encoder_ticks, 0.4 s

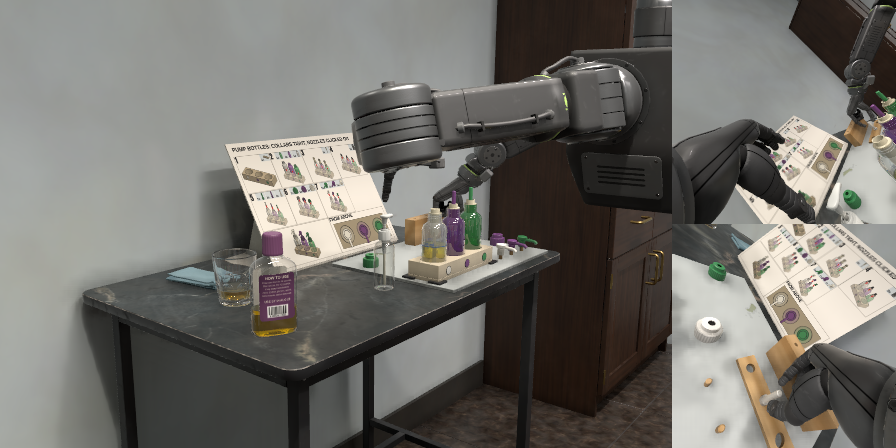R joints 95 53 -123 91 86 -25 11, 579 -253 54, -1 0 -100, 86 51 -1, 12, tips 13 22 104, 13 56 106, 6 36 62, -8 34 55, -18 33 50. L joints 79 76 -93 134 6 -17 76, 476 135 220, 47 -43 -77, -57 51 -64, 80, tips 13 7 104, 18 -86 105, 3 -85 106, -11 -86 103, -24 -86 87. Torso joints 655. Base. Camera -310 1153 397, 65 -73 -20, -75 -66 -1
3134,2651,653,3079,3027,1761,2175,12,13,22,104,13,56,106,6,36,62,-8,34,55,-18,33,50,2941,2913,989,3573,2112,1851,2908,80,13,7,104,18,-86,105,3,-85,106,-11,-86,103,-24,-86,87,655,0,0,2048

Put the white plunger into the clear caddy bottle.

3132,2650,652,3078,3021,1764,2179,12,13,22,104,13,56,106,6,36,63,-8,34,55,-18,33,50,2939,2914,991,3573,2109,1852,2911,80,13,7,105,18,-86,105,4,-86,106,-11,-86,102,-23,-86,87,655,0,0,2048
